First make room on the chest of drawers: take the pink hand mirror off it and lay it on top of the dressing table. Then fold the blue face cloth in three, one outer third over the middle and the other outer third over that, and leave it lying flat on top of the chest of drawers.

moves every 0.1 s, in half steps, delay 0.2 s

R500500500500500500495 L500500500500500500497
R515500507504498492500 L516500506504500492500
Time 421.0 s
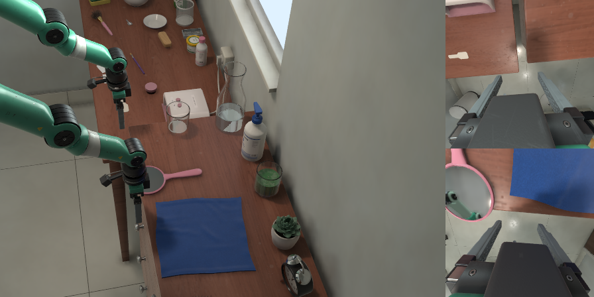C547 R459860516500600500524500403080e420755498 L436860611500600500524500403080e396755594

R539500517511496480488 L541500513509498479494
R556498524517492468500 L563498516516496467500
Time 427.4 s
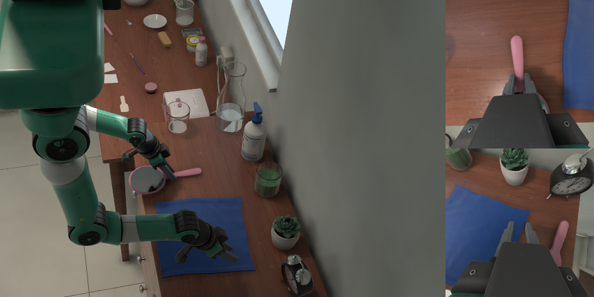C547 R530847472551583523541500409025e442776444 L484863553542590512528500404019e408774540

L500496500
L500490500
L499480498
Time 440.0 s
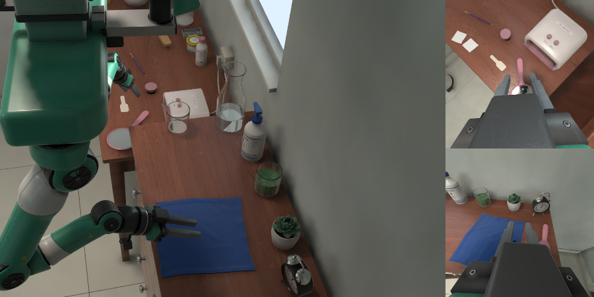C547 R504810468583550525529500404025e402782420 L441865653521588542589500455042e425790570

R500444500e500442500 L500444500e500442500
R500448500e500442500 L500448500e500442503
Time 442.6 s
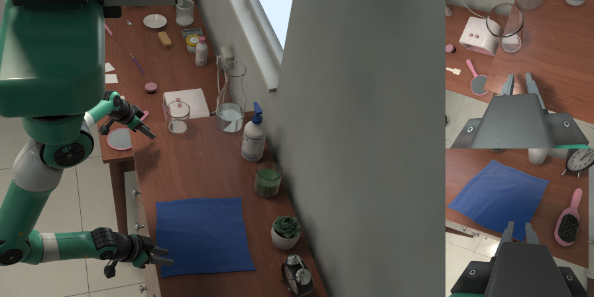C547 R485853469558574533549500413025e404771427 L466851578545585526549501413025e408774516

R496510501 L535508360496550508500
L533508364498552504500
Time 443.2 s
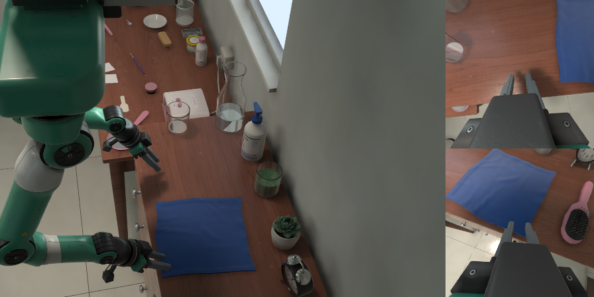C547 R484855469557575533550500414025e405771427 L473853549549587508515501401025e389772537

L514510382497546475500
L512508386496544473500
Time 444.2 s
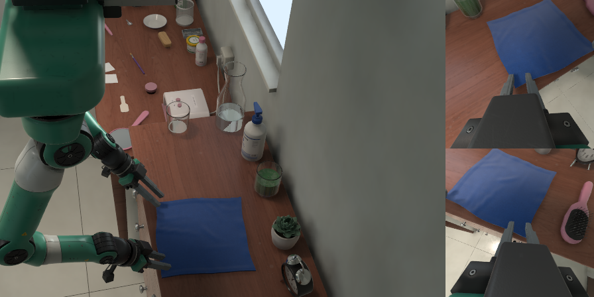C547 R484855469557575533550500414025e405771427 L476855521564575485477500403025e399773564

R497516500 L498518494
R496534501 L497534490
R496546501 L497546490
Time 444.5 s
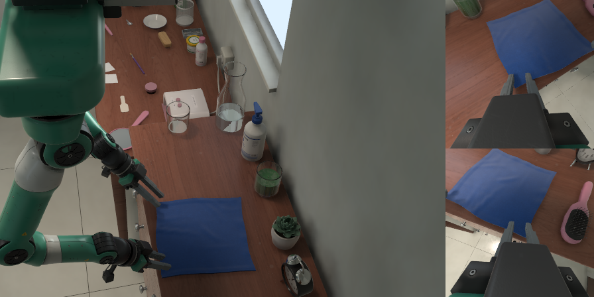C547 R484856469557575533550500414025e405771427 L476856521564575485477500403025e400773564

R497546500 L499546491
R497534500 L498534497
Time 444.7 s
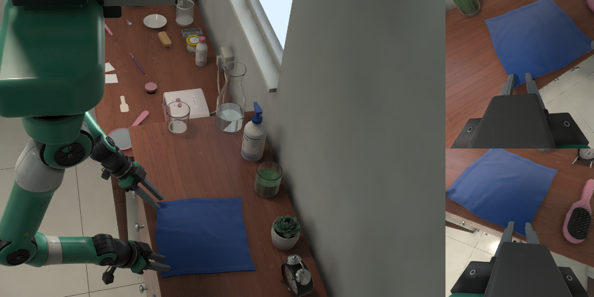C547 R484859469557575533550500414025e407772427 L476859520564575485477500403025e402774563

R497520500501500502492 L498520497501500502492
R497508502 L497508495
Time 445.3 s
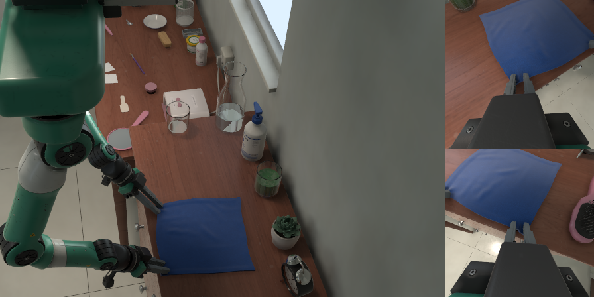C547 R483863470557575534550500414013e410773427 L476863519565575485476500403007e406775562

R493504505e518502480
R495500503 L495502496
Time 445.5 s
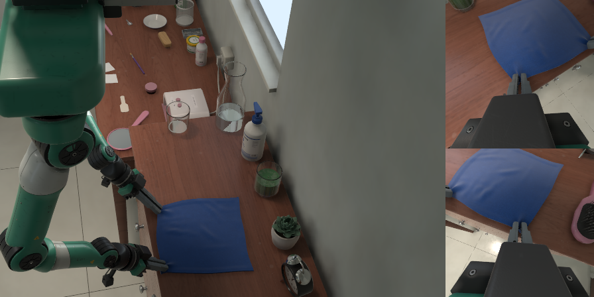C547 R483863471557575533551500414005e412773424 L476863518565575485477501403006e408776563

R496496501 L496496498
R498486501 L497488500
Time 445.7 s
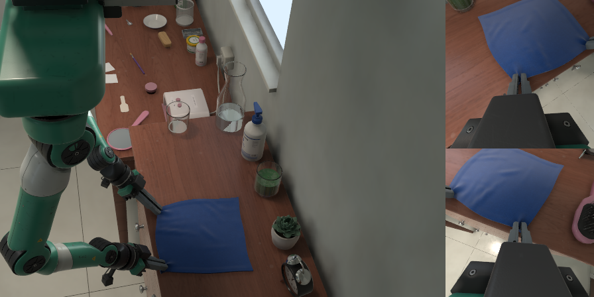C547 R483863471557575533551500414005e413774423 L476862517565575485477501403006e408776563

R500478500500500500495 L500478500498500501495
R507468503 L506468501
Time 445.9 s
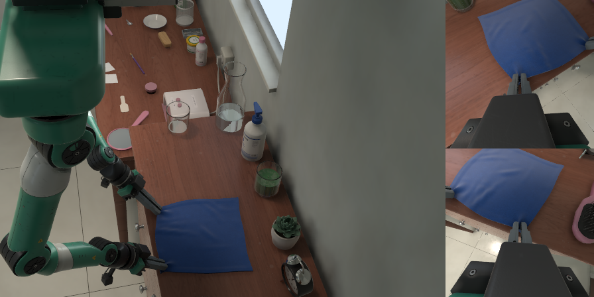C547 R482862471557575533550500414005e413773422 L476862517564575485477501403005e408776563

R508464501 L508464501
R508472501 L508472501
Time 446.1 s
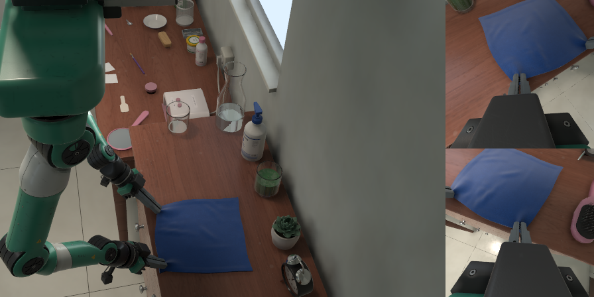C547 R483860471557575533550500414003e412773421 L476860517564575485477500403003e406775564

hold
hold
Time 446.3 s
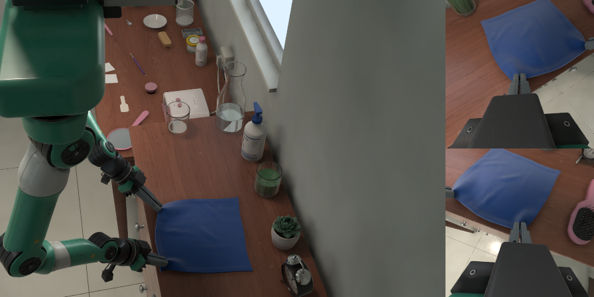C547 R483857471557575533550500414003e410772421 L477857517564575484477500403003e405775564

hold
hold
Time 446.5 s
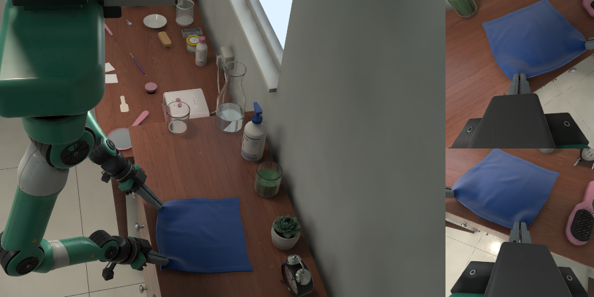C547 R484856471557575533551500414003e410772422 L477856518564575485477500403003e404775564

hold
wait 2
R513484501501502502500 L511486502
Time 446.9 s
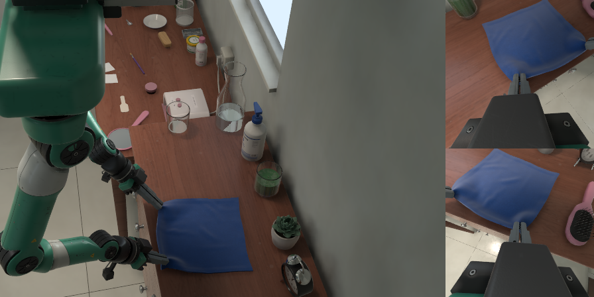C547 R484856471557575533550500414003e410772422 L477856518564575485477500403003e404775564

R526470501500502503500 L527470503501498502500
R551456506496504505500 L550456508502496506500
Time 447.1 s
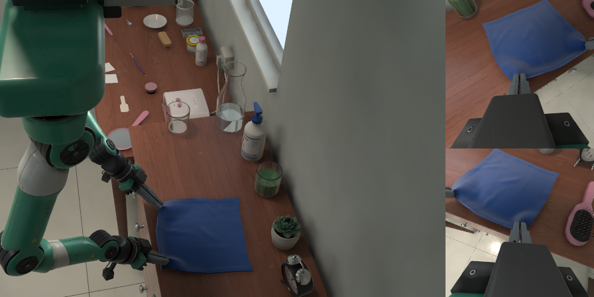C547 R484856471557575533550500414003e410772422 L477856518564575485477500403003e404774564

R571452511496504508500 L573452509503494510500
R589466515492504513500 L591466514503494515500
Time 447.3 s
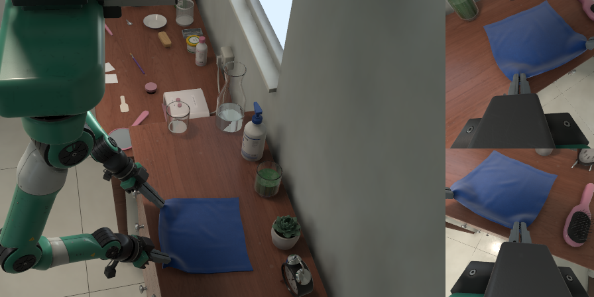C547 R487853472557576532549500413003e408772425 L480853518563576485478500403003e402775562

R595486513491506519500 L598486514504496519500
R591516514489506523500 L591514514505496524500
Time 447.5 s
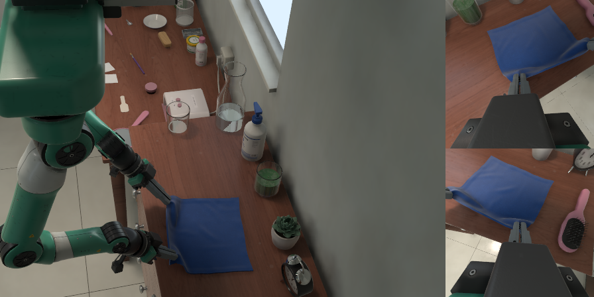C547 R493849473555578530548500412003e411774429 L486850519561578487480500402003e401776555

R579538510489504523500 L580536512505498524500
R560550509489504520500 L560548509505498521500
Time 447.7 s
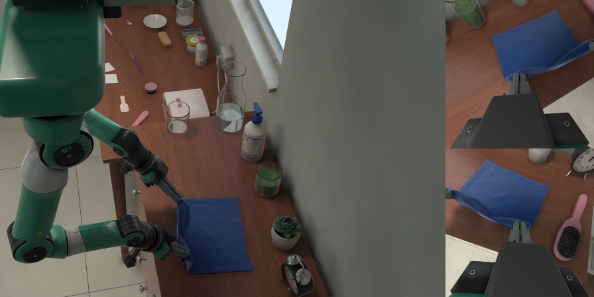C547 R501850474551582527547500412003e417777434 L494850520556582489481500402003e406778549

R543548506492502516512 L545550508504498517512
R527534503 L525536504
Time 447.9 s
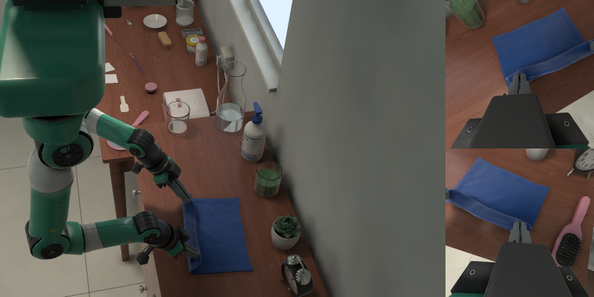C547 R507854475545586524546500411003e425779438 L501854521550586491481500402003e414780545

R513520501
L503508500500500503500
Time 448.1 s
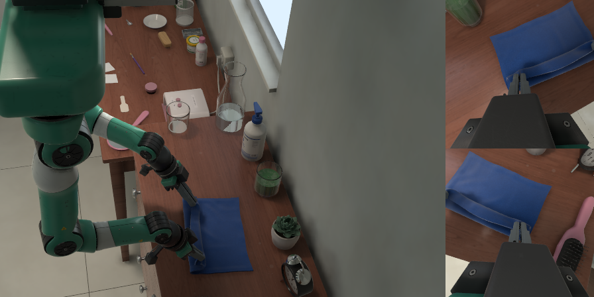C547 R510857475543587522546500411014e430780440 L503858521548587492482500402011e419780543

R502504499498500501509 L501502502498500501509
R509504491 L506504513
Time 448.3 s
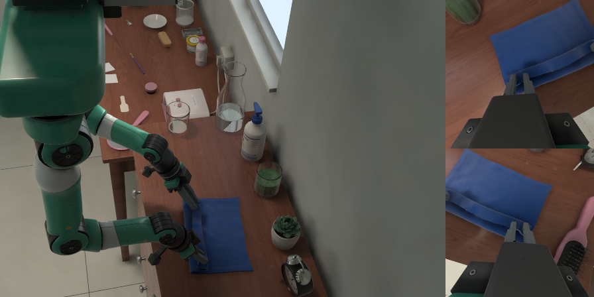C547 R510858475543588522546500411015e431780440 L503858521548588492482500402015e420780543

R519506482500502500500 L513506522500498500500
R534506478 L526508530
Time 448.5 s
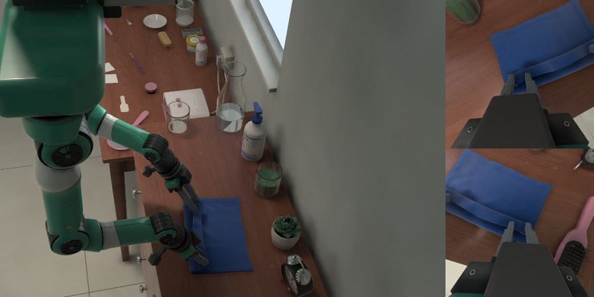C547 R510858475543588522546500411024e432780441 L503858522547588491482500402024e420780543

R546506482500504500500 L541506530
R558502488502504499500 L551502530500496500500
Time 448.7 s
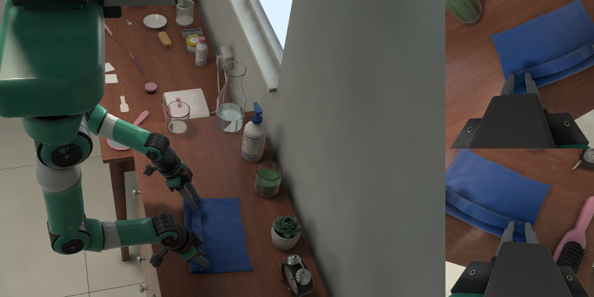C547 R512859473543588522545500411024e433780441 L505859524547588491482500402024e421781542

R565494491500504497500 L559494527
R571476496503504493500 L566476524500496497500
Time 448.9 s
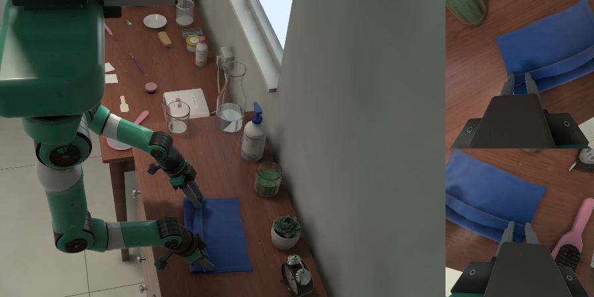C547 R516859472543588522544500410024e436781443 L508859526547588491483500401024e424781542

R577462504503504493503 L574462518500496497503
R585468516500506497500 L586468510502494499500
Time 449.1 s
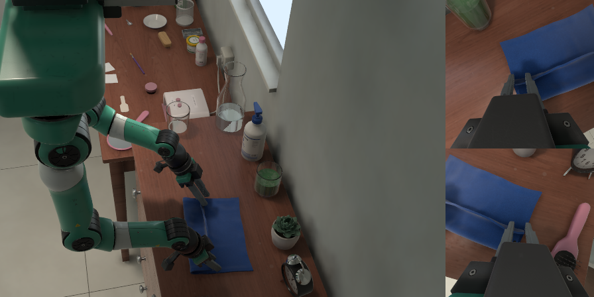C547 R522858471544587522543500410024e440781444 L513858528548588492484499401024e428780541

R587486526498506501500 L593486503501494502500
R580500529498506504500 L585500499501494502500
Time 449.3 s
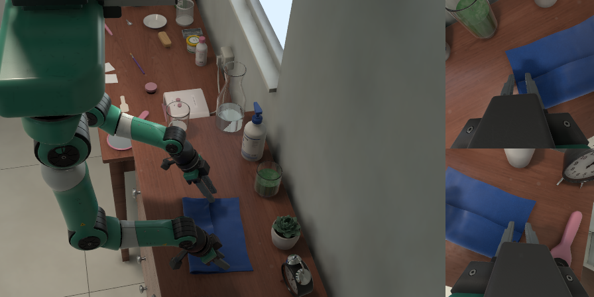C547 R530855473546586521542500409027e444780445 L521855529548587493486500401027e433780541

R566506527496504505500 L568506496
R540504518 L542504497
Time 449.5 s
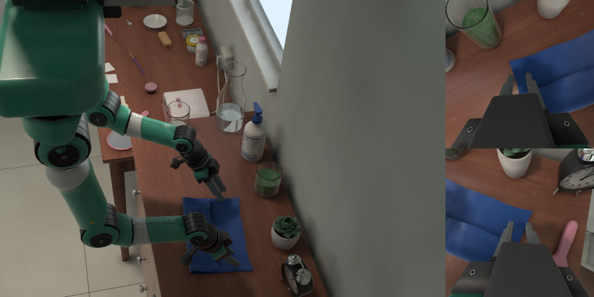C547 R536855475545587520540500408027e452779447 L528855529548588494487500401027e441779540

L522502497
hold
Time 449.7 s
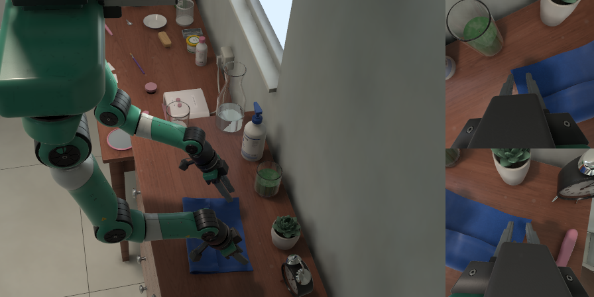C547 R539855476545587519540500408027e458778449 L531855529548588494488500401027e446777539

R500502500501500502500
hold
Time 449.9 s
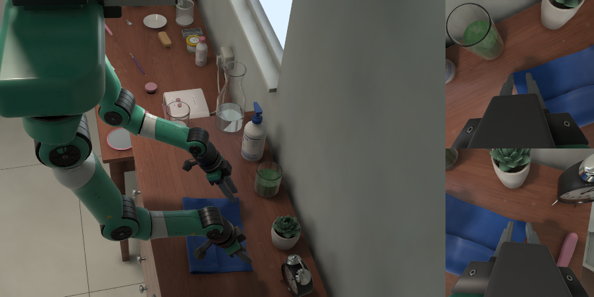C547 R540855477544588519540500408027e459777449 L532855529548588494488500401027e447777539

L500500500
hold
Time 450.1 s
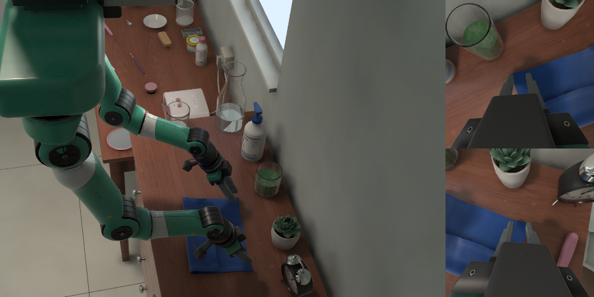C547 R540855477544588519540500408027e459777449 L532855529548588494488500401027e447777539

L500502500
R506508501500502500500 L508510497
R510518500 L515520494
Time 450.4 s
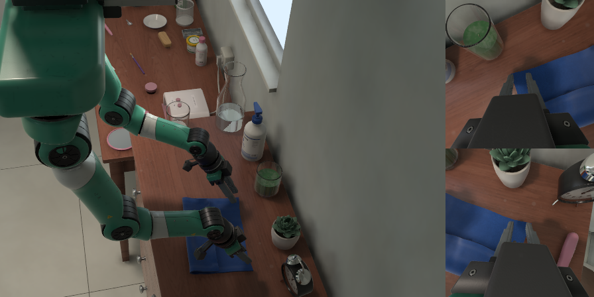C547 R540855477544588519540500408027e459777449 L532855529548588494488500401027e447777539

R513530501500504500500 L520530493
R512536499 L517536493
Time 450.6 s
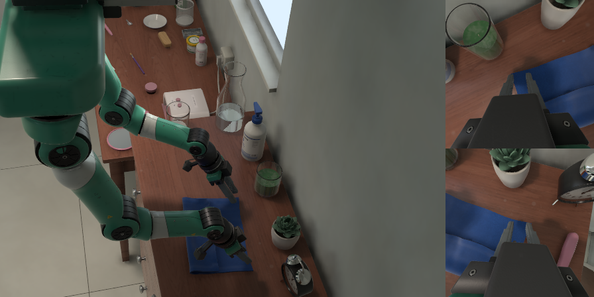C547 R540856477544588519539500408027e460777450 L533856529548587494488500401027e449776539

R507538500 L511538495
R504534499 L505534497
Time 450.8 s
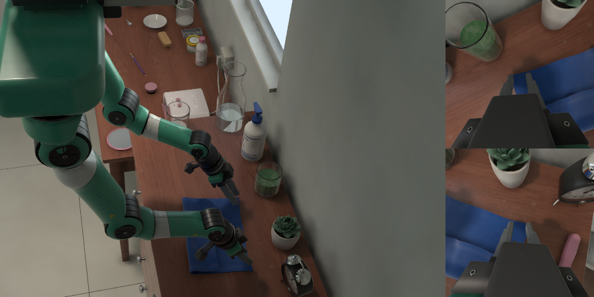C547 R541859477544588518538500408027e463776450 L535859528548587494488500401027e453775538

L503522498500502500500
R500512500500500500492 L500512500501502502490
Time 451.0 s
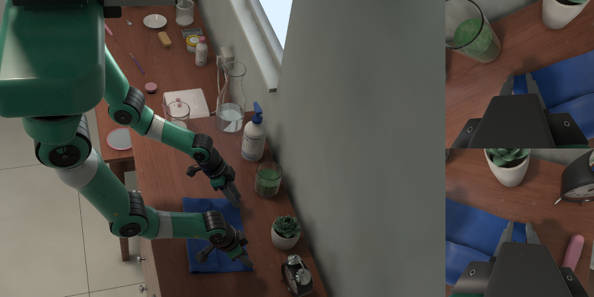C547 R542862477544588518538500407027e465775451 L536862528548587494488500401027e456773538

R497506502 L498508497500502503490
R495506506500500500490 L495508493500500503490
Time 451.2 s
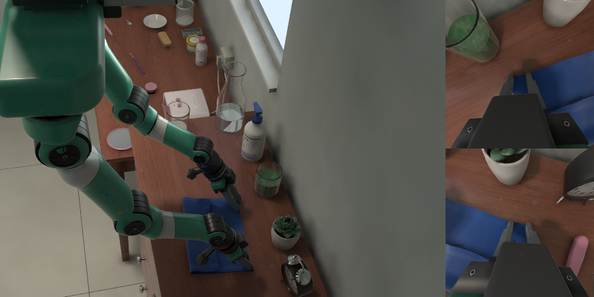C547 R542863477544588518538500407027e466774451 L536863527548587494487500401027e458772537

R492506513500500500490 L494508487498500501490
R489506515500500500491 L491506484501500502491
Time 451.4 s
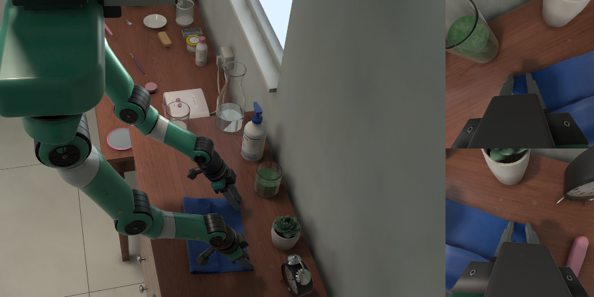C547 R542863477544588518538500407017e466774451 L536863527548587494487500401018e458772537

R488506511498500501495 L491508484501500502493
R490506507 L491506491
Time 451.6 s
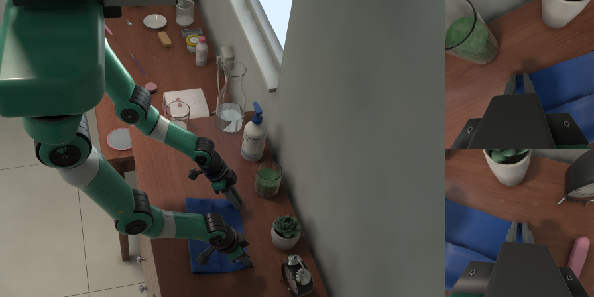C547 R542863478545587519538500407007e466775452 L536863526548587494487500401009e458772537

R492502503 L492502496500500503495
R491496501 L490496497
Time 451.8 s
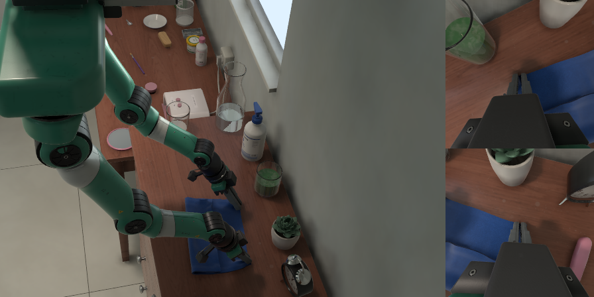C547 R542863479545587518538500407003e466775452 L536863525548587494487501401007e458772536

R491488501 L490488500
R490478500501500502490 L492478499
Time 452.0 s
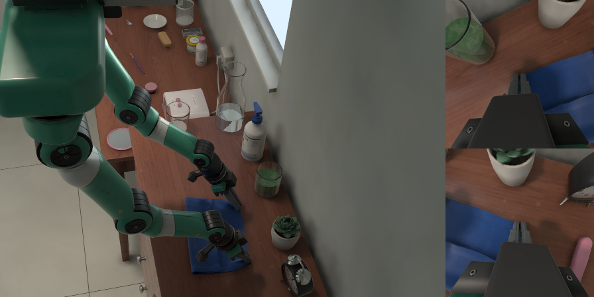C547 R542863479545587518538500407003e465775452 L536863525548587494487500401003e458772536

R492468499 L492470499
R492464499 L492464499
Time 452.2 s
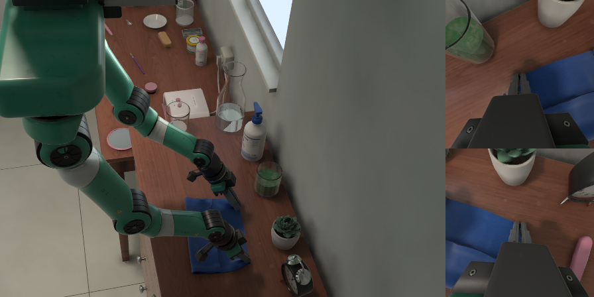C547 R541862479544588518538500407003e464775452 L535862525547588494487500401003e455773537

R492472499 L490474500
L494484499
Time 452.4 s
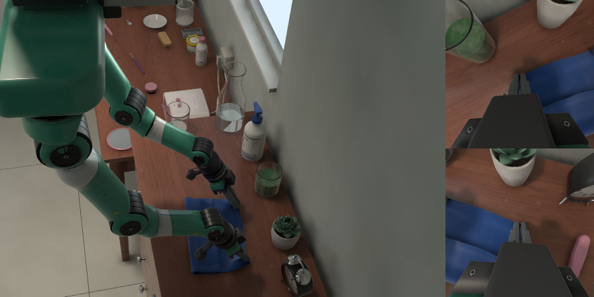C547 R540859479544588518538500407003e461776451 L535859525547588494487500401003e453775537

hold
hold
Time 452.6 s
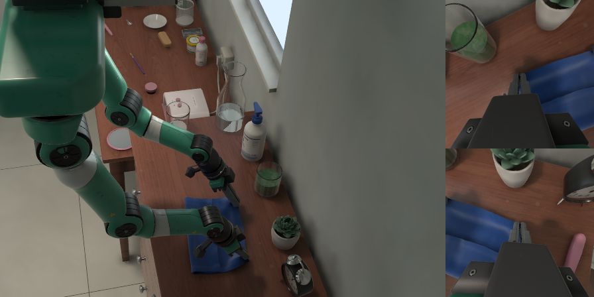C547 R539857479544588518538500407003e460777450 L534857525547588494487500401003e451775537

hold
hold
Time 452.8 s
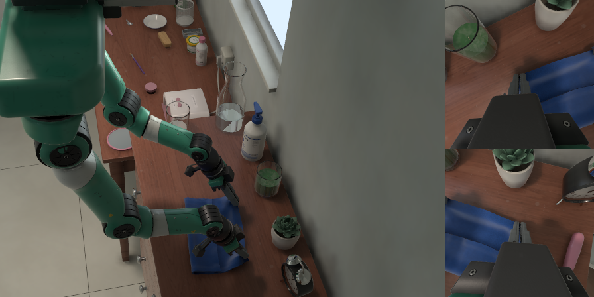C547 R539857479544588518538500407003e460777450 L534857524547588494487500401003e451775537

R494486499503500493500 L493486500499500491500
R484470499505498487500 L484470499498502484500
R462456495510498476500 L460456496497502475500
